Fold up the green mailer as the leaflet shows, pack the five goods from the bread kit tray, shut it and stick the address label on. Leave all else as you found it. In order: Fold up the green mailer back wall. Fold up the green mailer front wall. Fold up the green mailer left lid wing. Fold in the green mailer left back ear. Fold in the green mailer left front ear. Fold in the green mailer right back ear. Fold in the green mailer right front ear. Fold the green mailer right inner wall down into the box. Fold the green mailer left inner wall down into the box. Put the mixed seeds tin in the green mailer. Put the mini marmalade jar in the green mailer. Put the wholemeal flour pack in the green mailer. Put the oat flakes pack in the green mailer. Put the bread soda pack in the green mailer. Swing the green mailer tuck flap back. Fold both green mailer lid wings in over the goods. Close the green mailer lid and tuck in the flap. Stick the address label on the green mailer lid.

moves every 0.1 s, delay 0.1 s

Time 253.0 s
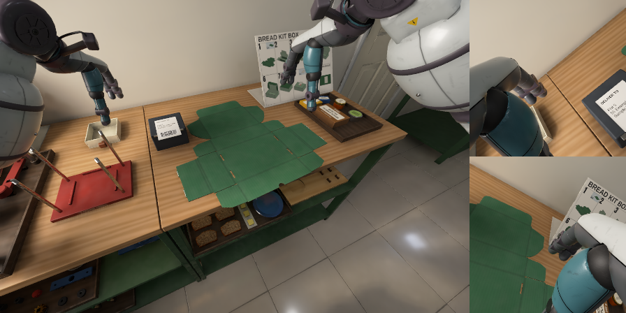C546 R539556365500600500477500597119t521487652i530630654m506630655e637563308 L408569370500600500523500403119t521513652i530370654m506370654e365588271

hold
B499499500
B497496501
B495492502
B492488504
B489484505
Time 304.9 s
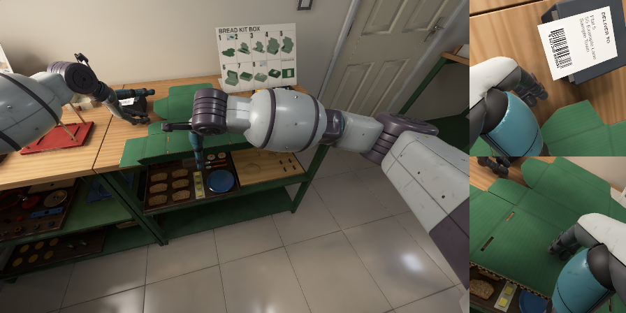C546 R466610365487599497479500598119t521487652i530627654m506630655e594573335 L409597417571537560548412497112t521508653i530376655m505376655e355560273

L510501516494497494500
L511501513496499497500
Rm501501500 L513502510
L515501509e508497510
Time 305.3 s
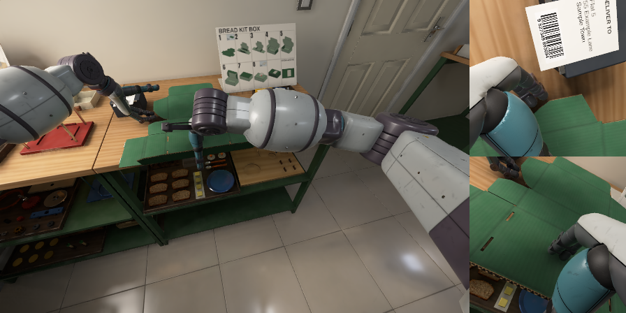C546 R466610364487599497479500598119t521487652i530627654m506630655e594573335 L414597423572536559540409507111t521508653i530376655m506376655e362560282

L514501508
Rm501501501 L513498506502501501500
L513495504504504503500
L511491500507506505500i500501500
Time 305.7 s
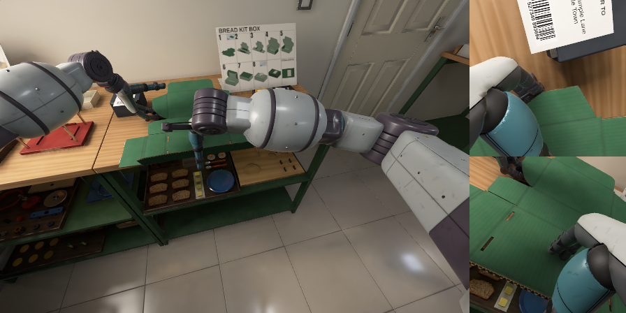C546 R466610364487599497479500598119t521487652i530627654m506630654e594572334 L420596425572536559541409506112t521508653i530375655m505376655e364559284

L510488496509508507500
L509489492509509508500
L509490491509510508500
L508492490509510508500
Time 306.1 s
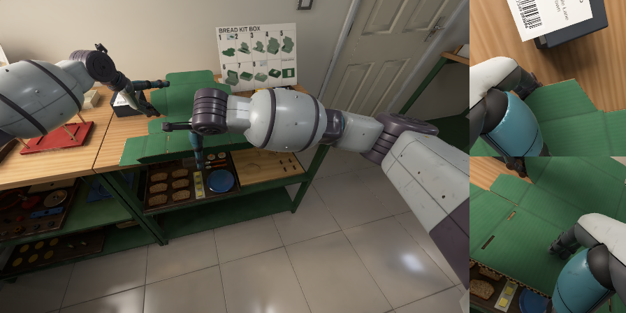C546 R466610365487599497479500598119t521487652i530627654m506632654e594573334 L424591422575537555550414490112t521508653i530375654m505376655e361558281

L507492490510510508500i500502501e490495488
Rm501498501 L507492489510511509500
Rm501497501 L507490488510511509500i500503501
Rm501496501 L507493487509510509500
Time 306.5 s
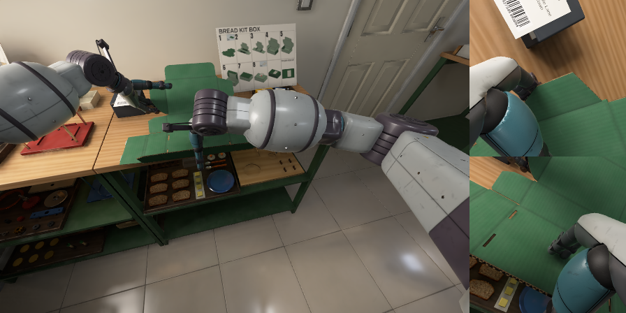C546 R466611365487599497479500598119t521487652i530627654m506634654e594573334 L427589418578539549557423471112t521508653i530375655m505376655e357557276

Rm501494502 L507493486509510508500
R499507499 L506494486510511507500
Rm501492502 L505495485510511507500i500503501
L503495485510511506500
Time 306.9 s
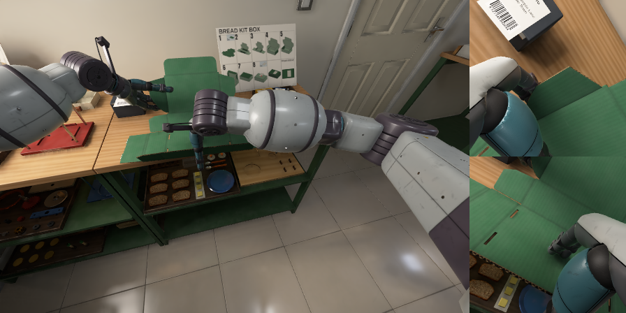C546 R466611365487599497479500598119t521487652i530627654m506634654e594573334 L429586412579542544560433456112t521508653i530375655m505376655e354557272

Rm501491502 L503495485510511507500
Rm501490502 L502496485510511507500i500502500
Rm500490502 L503496484510511506500e489499483
Rm500489502 L501497484510511506500
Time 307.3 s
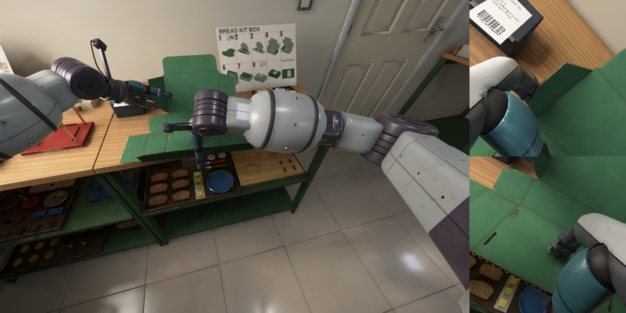C546 R466611365487599497479500598119t521486652i530627654m506633654e594573334 L430584405581545537557448436111t521508653i530376655m505376655e349558264

Rm500489503 L500498483510512506500
L500498482510512506500
Rm501489503 L500498481510512505500i501504501
L500499480510512505500
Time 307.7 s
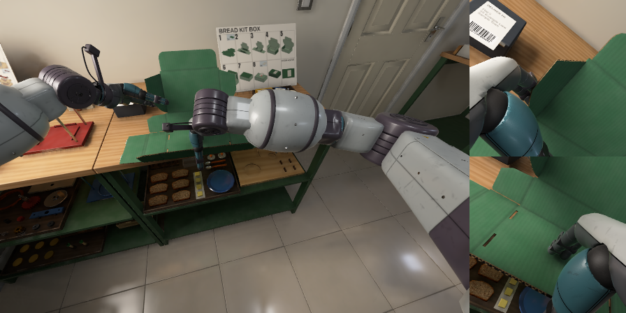C546 R466611365487599497479500598119t521486652i530627654m506632654e594573334 L430583399583547531551461423112t521508653i529374654m505376655e346557259

R500508498m501489502 L500501480510512505500
Rm501489502 L500501480511512505500i501506502e491499480
L500502480511512505500
L500503479511512504500i501507502
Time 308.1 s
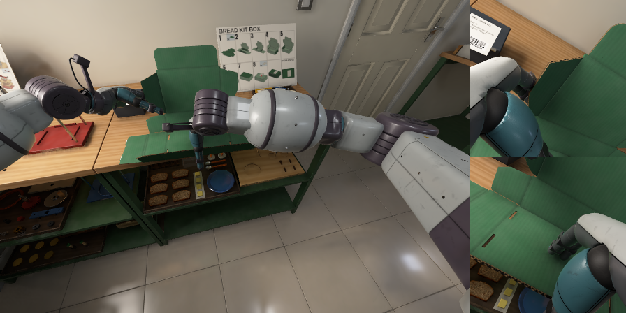C546 R466611365487599497479500598119t521486652i530627654m506630654e594573334 L430583389583549525539479411112t521508653i529374654m505376655e341558249

L499505479511511504500
L500505481510510503500i501506501
L500504485507508501500
L501503491504506500500
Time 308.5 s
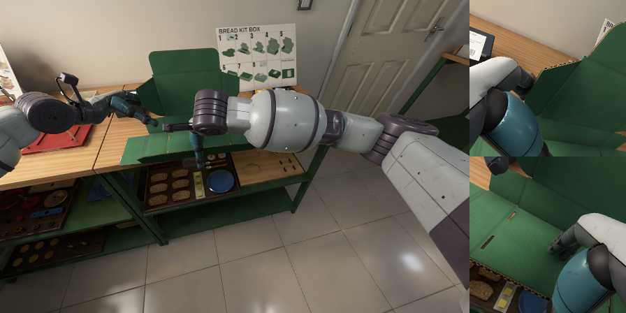C546 R466611365487599497479500598119t521486652i530627654m506629655e594573334 L429584381584551521527494404111t521508653i530378655m505376655e338559241

Rm500492502 L501502496502503500500
hold
L501501500500501500500i500502501
Rm500493502 Li500501501
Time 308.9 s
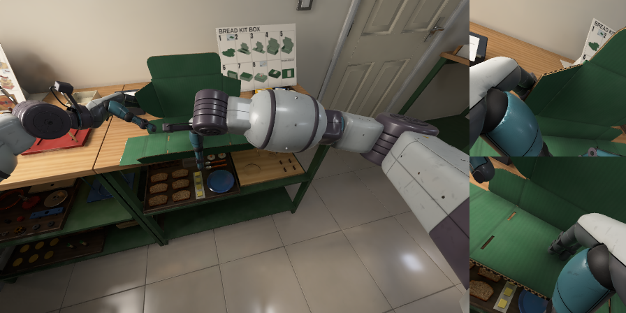C546 R466611365487599497478500598119t521487652i530627654m506629655e594573334 L429584379584550520524497403110t521508653i530378655m505376655e338560240

hold
Li500501500
Rm500493502
hold
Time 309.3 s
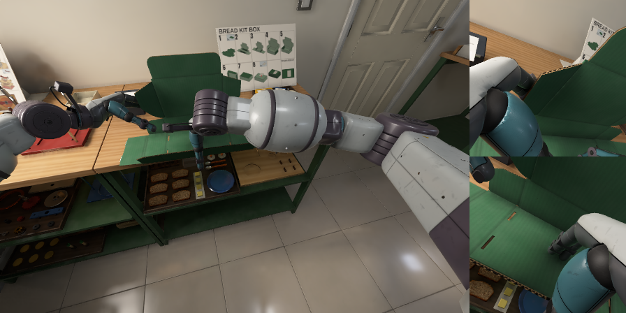C546 R466611365487599497478500598119t521487652i530627654m506629655e594573334 L430584379584550519524497403111t521508653i530377655m505376655e338560240

hold
Rm500494502
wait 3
Rm500494501
Li500501500
hold
Rm500495501
hold
hold
R499507499m499495502
hold
hold
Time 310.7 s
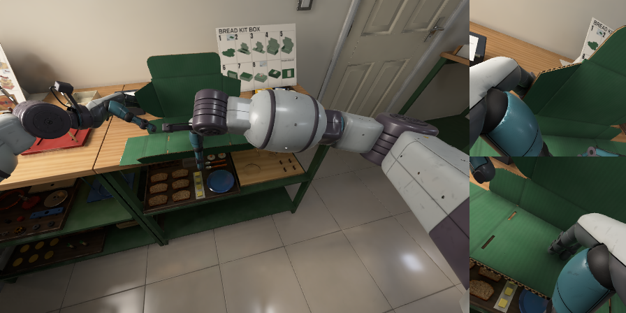C546 R466611365487599497478500598119t521487652i530627654m505630654e594573334 L430584379584550519524497403112t521508653i530376654m505376655e338560240

R500508499m500495502 Li499502501
hold
hold
Li500503501
L500502501
Rm501496502
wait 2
Li500503500
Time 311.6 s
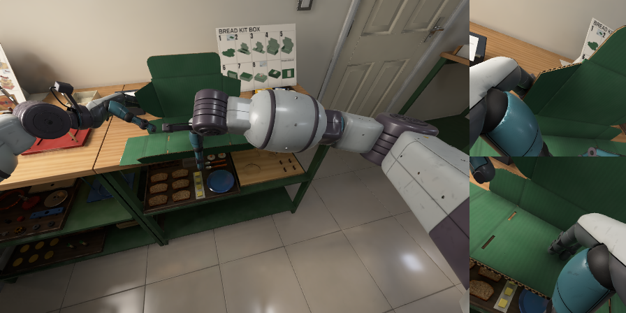C546 R466611365487599497478500598119t521487652i530627654m506630655e594573334 L430585379584550519524497403112t521508653i530376655m505375655e338560240

hold
L500501502
L500501503499500500500
L500500509497498499500
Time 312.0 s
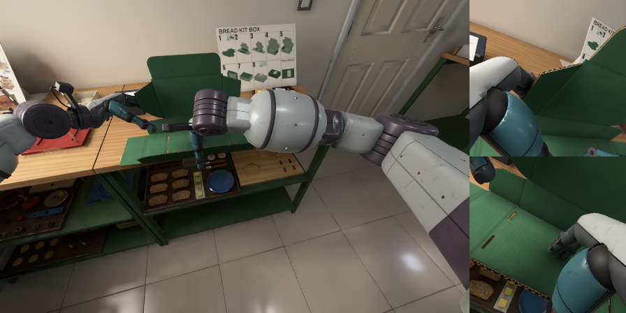C546 R466611365487599497478500598119t521487652i530627654m506630655e594573334 L430585379584550519524497403111t521508653i530377655m505375655e338560241

Rm500496501 L500499516494495498500i500501500
L500499523491493498500
Rm500496501 L499500528489492498500e508494525
L499503531489491497500i500500501
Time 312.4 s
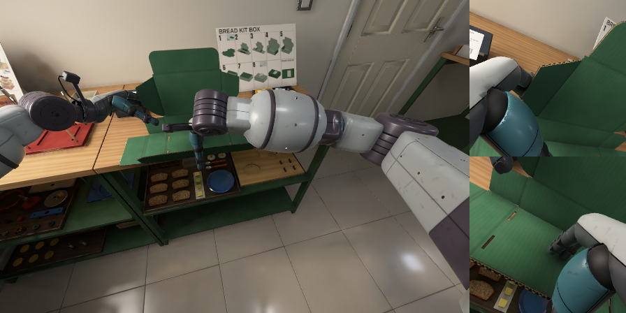C546 R466611365487599497479500598119t521487652i530627654m506630654e594573334 L430584386584550520530488405111t521508653i530377654m505375655e340560245

L498506531489490497500
L498510530489490498500
L498511529490490498500e512497525
R500506500 L499512526492491498500
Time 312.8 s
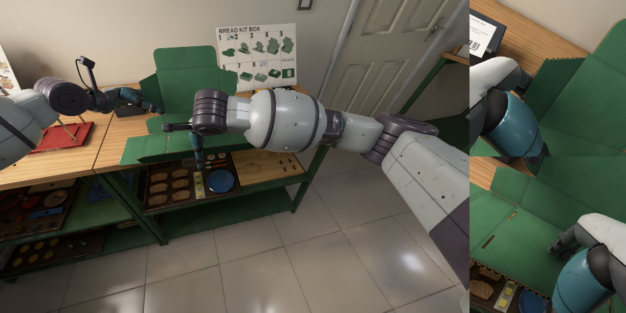C546 R466610365487599497478500598119t521487652i530627654m506630654e594573334 L429586397584550523540472413111t521508653i530377655m505375655e344559256

R502504500495499499500 L500511521494493498500
R508499501496500496500 L500509513496495499500i500500499
R517493503496500494500m500497501
R529491505497500494500 L499501502i500499499
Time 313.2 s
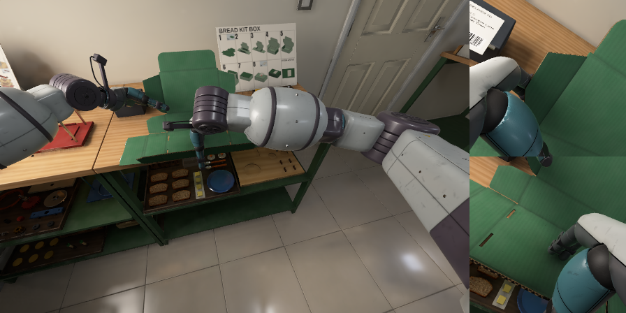C546 R470610365491600495478503598119t521487652i530627654m506627655e595571334 L429590404583549526547464419111t521508653i530377655m505375655e349559263

R540490506498500496500m499501500e530485491 L500499500500500501500
R547495507m499503499
R551497510
R552500511m500502499e547491476
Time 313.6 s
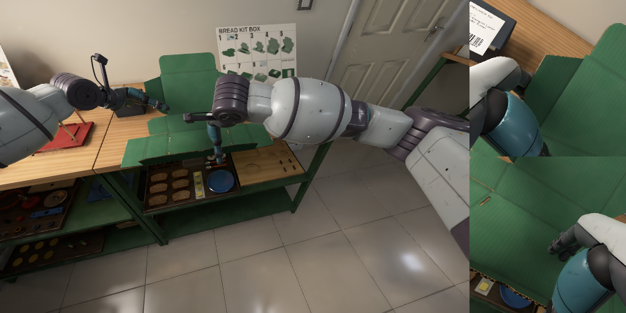C546 R487607368495600494478505597119t521486652i530627654m505630655e610567329 L429590405582550526547465419111t521508653i530376654m505375655e348558263

R552500511
R551502510
R550504510e540490472 L500500500
R544506509
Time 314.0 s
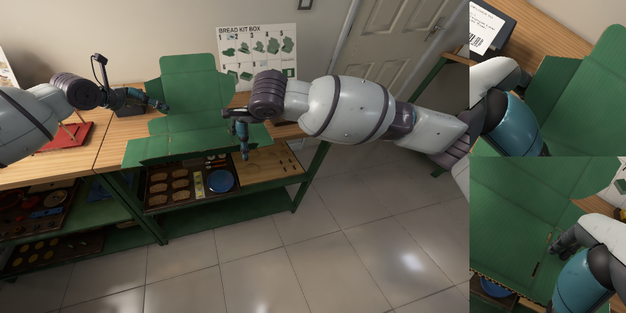C546 R508608372495600493478505597119t521487652i530627654m506630654e628563318 L429590404582550526547465419111t521508653i530376654m505375655e348558263

R537508507
R527510504
R519511503
R510509502
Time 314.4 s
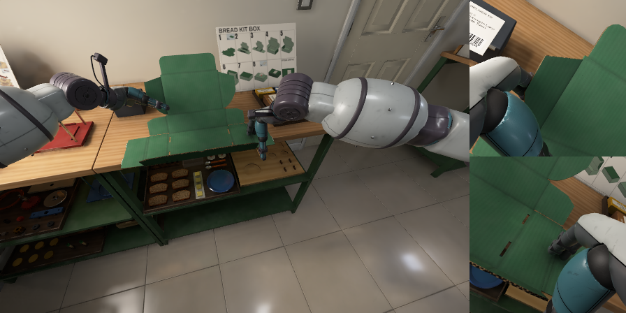C546 R519610374494600494478504597119t521487652i530627654m507631654e637561310 L429589405582550526547465419111t521508653i530376654m505375655e348558264

R506508500499501499500
hold
Rm497499501
Rm496498502
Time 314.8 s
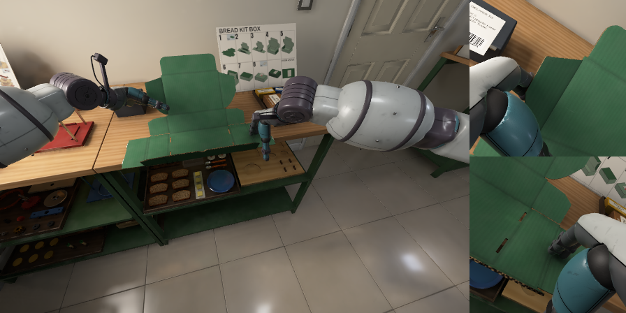C546 R520610374495600496477503597119t521487652i530627654m508632653e638561309 L429590405582550526547465419111t521508653i530376654m505375655e349558264

hold
Rm496497502
Rm496497501
Rm496497501
Rm496497501 L501501502
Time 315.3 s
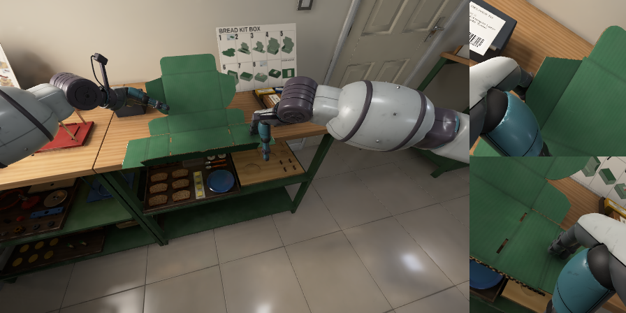C546 R520610374495600496477503597119t521487652i530627654m507632654e638561309 L429590405582550526547465419111t521508653i530376654m505375655e349558264

Rm496496501
hold
hold
hold
R501508500m497496502
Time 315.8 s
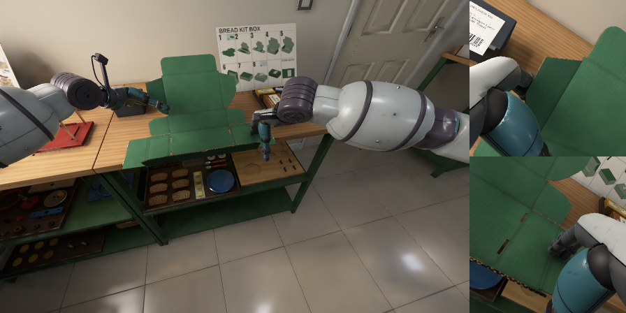C546 R520610374495600496477502597119t521487652i530627654m506631654e638561309 L429590405582550526547465419111t521508653i530376654m505375655e349558264

R501510500
R501512500
hold
R502513500m497496501
L501502502
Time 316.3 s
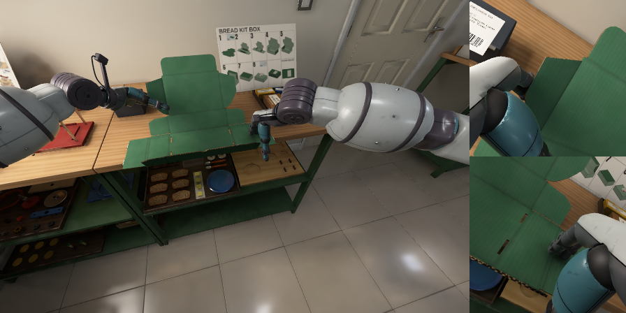C546 R520611375495600498477501597119t521487652i530627654m505631654e638561309 L429589405583550526547465419111t521508653i530376654m505375655e349559264

R502513500
R502513500m498495502
R502513500
R501514500
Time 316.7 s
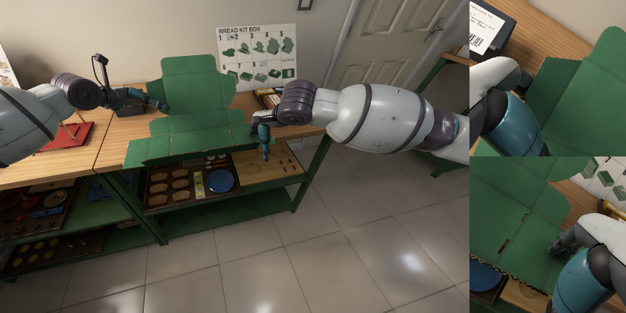C546 R520611375495600499477500597119t521487652i530627654m505631654e638562309 L429590405582550526547465419111t521508653i530376654m505375655e349559264

hold
Rm498495503 Li500500501
hold
hold
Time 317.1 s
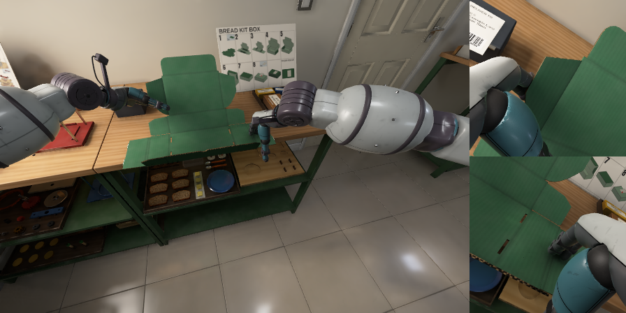C546 R520611375495600499478499597119t521487652i530627654m505631654e638562309 L429590405582550526547465419112t521508653i530376654m505375655e349559264

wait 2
Li500501500
Rm499495502
hold
Li500500499
Rm499495503
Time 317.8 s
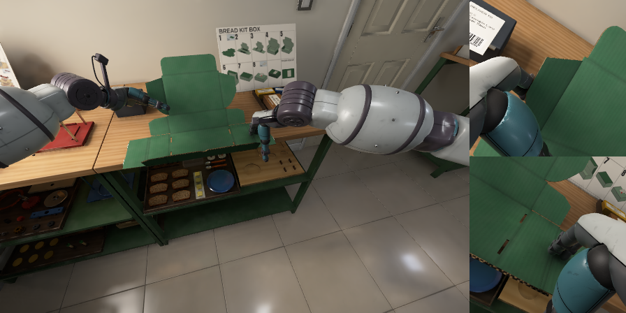C546 R520611375495600500478499597119t521487652i530627654m506631654e638562309 L429590405582550526547465419111t521508653i530377655m505375655e349559264

hold
Li500499500
hold
hold
hold
Rm499495502
hold
hold
Rm499495501
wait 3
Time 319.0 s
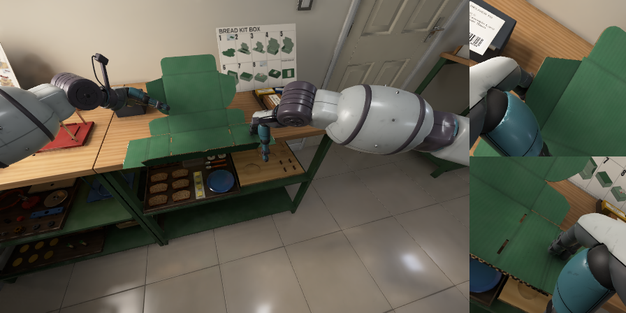C546 R520611375495600500478499598119t521487652i530627654m506631654e638562309 L429590405582550526547465419112t521508653i530376654m505375655e349559264

hold
hold
Rm499494503
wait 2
Li500501501
R501514500
R502514500492501501500
R502514500492501502500 Li500501500
R503514500491501504500
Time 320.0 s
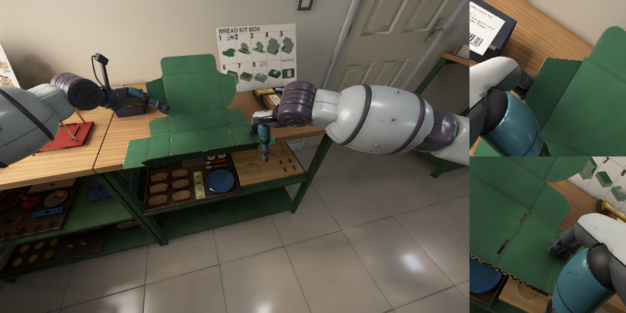C546 R520611375494600500478499598119t521487652i530627654m506630654e639562308 L429590405583550526547465419111t521508653i530376655m505375655e349559264

R503514500491501506500
R504515501491501507500m498494503
R503515500491501506500
R503515500491501505500
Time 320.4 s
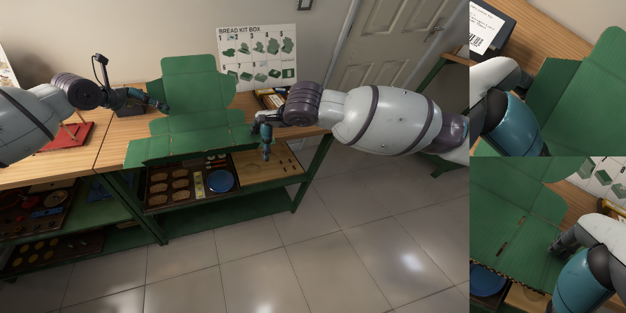C546 R521611375486599498478499598119t521487652i530627654m507630654e642562305 L429589405582550526547465419111t521508653i530377655m505375655e349559264

R502516500491501503500 Li500500499
Rm497494502
R501516500 Li500499499
R501516500491500500500 Li500499500
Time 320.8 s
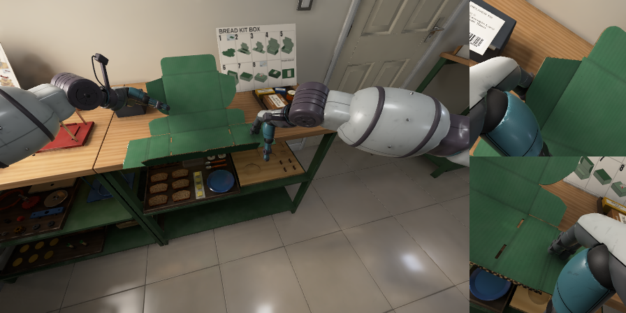C546 R521611375482598498478498598119t521487652i530627654m507630655e643561303 L429589405582550526547465419111t521508653i530377654m505375655e349559264

hold
hold
R500516500m496495502
Lt501501500
hold
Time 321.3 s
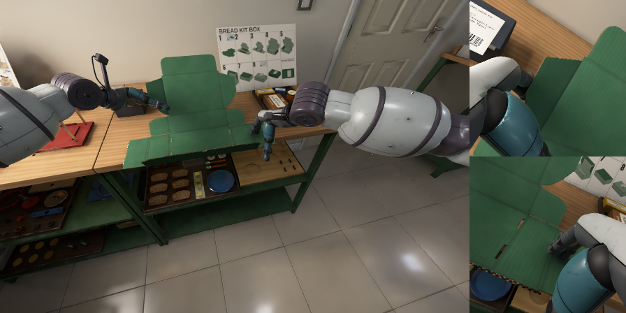C546 R521610375481598497478499597119t521487652i530627654m506630654e643561303 L429589405583550526547465419112t521508653i530376654m505375655e349559264

L501501501i500499501m500499500
L501498497501502499500t500502500m500498500
L502495492502505498500t500501500i500499500m500499500
L503493486502507497500t500504499i500497499m500496500
R501516499492501499500m496496502 L504492483502509496500t500501500i500497499m500499500
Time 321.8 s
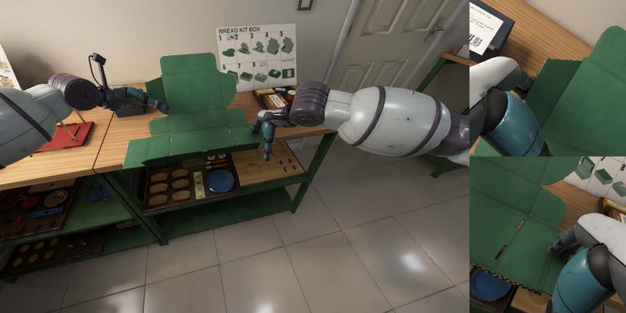C546 R521610375481598497478499597119t521487652i530627654m506630654e643561303 L430588402584548524543466417114t521510653i530376655m505374655e347559261

L503492483504510497500t500503499i500493498m500496500
L502494484506511498500i500494498e494503486
L502495485507512499500
L501497485507512500500i500497499
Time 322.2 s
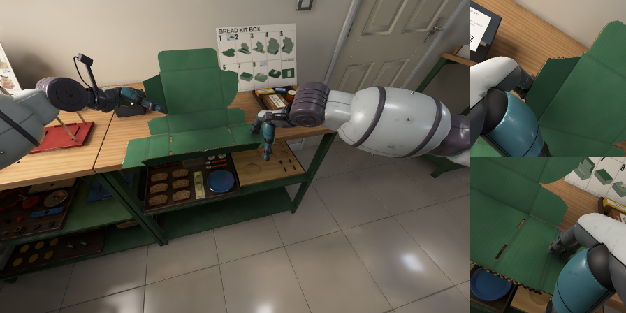C546 R521611375481598497478499597119t521487652i530627654m506631654e644561303 L431584395588544516532469410119t522512652i530370653m505371655e345560257

L500500485508512501500i500499500
L501500484509512501500
L503500482509511501500i500502501
L504500479508509501500
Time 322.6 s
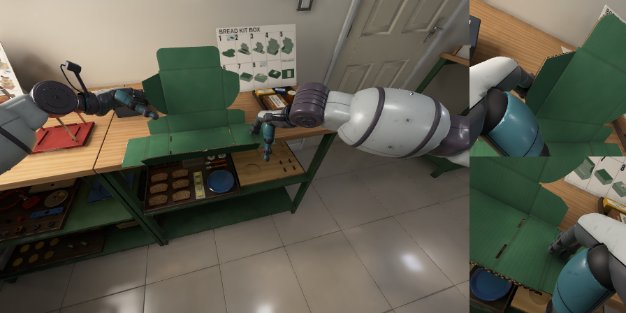C546 R521611375481598497478499597119t521487652i530627654m506631654e643562303 L431583388589544506517480403119t522513652i530367652m505370655e344564253

L506503477507507501500i500504501
L507505476507505501500
L509506477505502502500i501503501e492499480
L508507478504500502500
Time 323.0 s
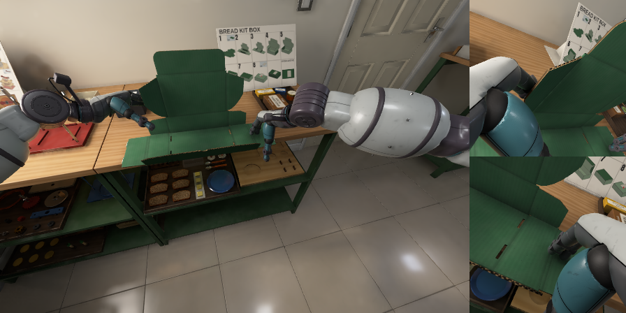C546 R521611375481598497478499597119t521487652i530627654m506631654e644562303 L433583378589546503508492401119t521513652i529372654m505370655e342568245

L509508479503498503500i501498499
L510510478501497503500i501497499
L510510478500497503500
L511511480500496503500i500496499
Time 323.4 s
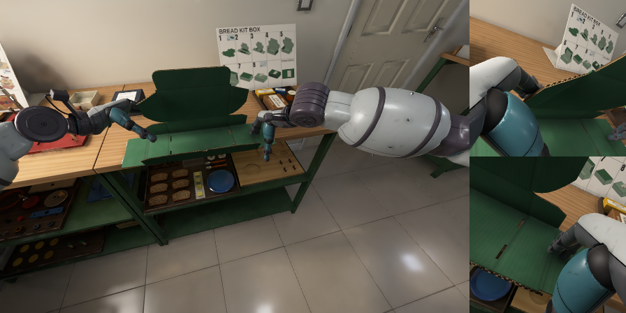C546 R521611375481598497478499597119t521487652i530627654m506631654e644561303 L436586369587549508511497401119t521513652i530374655m505369654e338565237

L510512481499496504500i500496498m501502500e494490486
L510513481499496504500i500497499
L509514482499497504500i500499500
L508517484499497503500m500504501
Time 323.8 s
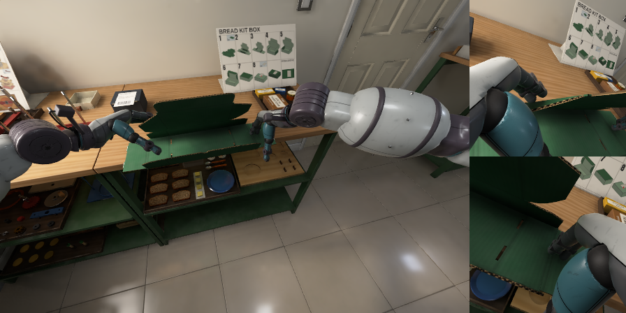C546 R521611375481598497478499597119t521487652i530627654m506631654e643561303 L440591359583554514518498402119t521513652i530369653m506367654e336562229

Rm496494503 L506516488499498503500m500504501
L504516490498499502500m500505501
L503513494m498506501
L502511497m497508501
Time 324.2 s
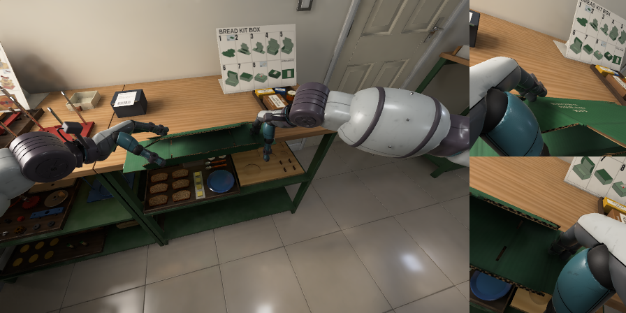C546 R521611375481598497478498597119t521487652i530627654m506631655e643561303 L441596354581557517521499402119t521513652i530370653m509365654e335563226

Lm496509502
Lm496511502
Rm497494502 Lm495512502
Lm495512502
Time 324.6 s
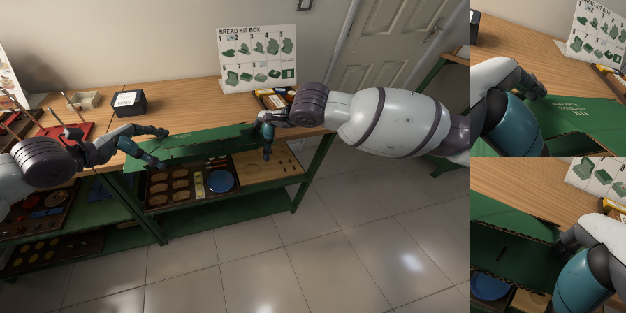C546 R521611375481598497478498597119t521487652i530627654m505631655e643561303 L441597353581557517521500402119t521514652i530370653m509365653e335563226

Lm494513502
L502505502497500500500m494513502
Lm494513502
Lm495513502
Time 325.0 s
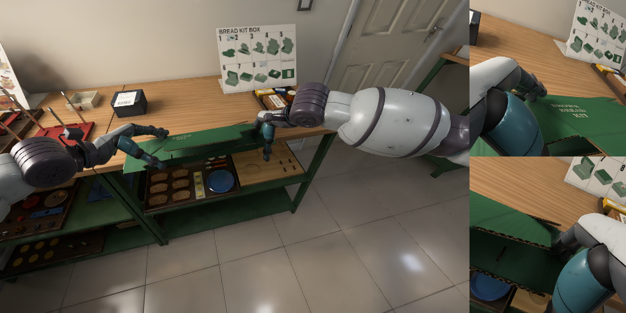C546 R521611375481598497478498597119t521487652i530627654m506631655e643561303 L441597353580557517521500402119t521514652i530370653m506368654e335563226

Rm497494502
R500516500
Lm498507501
hold
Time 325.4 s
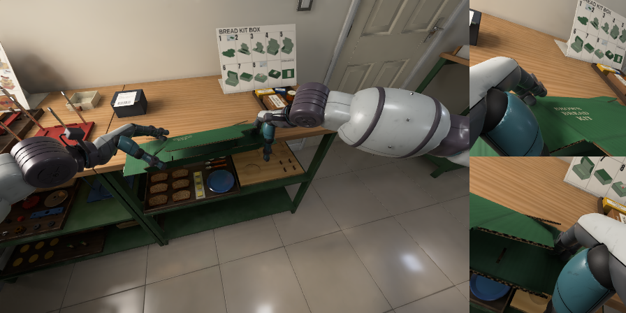C546 R521611375481598497478498598119t521487652i530627654m505631654e643562303 L441597353580557517521500402119t521513652i530370653m504373655e335563226

Rm498494502 Lm498506501
Lm499505501
hold
Lm499504501
